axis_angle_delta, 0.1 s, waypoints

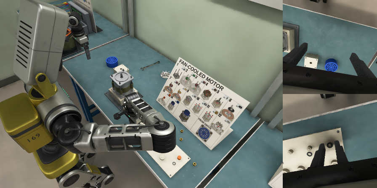R 339 -164 29, 0 1 -100, 0 100 1, 25. L 352 334 226, 0 -1 -100, 0 100 -1, 110. Base. Camera 23 -614 863, 43 53 -73, 77 -64 0

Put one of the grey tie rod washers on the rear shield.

right position: 0.1 0.1 -0.2; rotation: 0.55 -0.71 -0.45 0.1
left position: 0.0 0.0 0.0; rotation: 0.90 0.15 0.42 0.3
base: 0.0 0.0 0.0
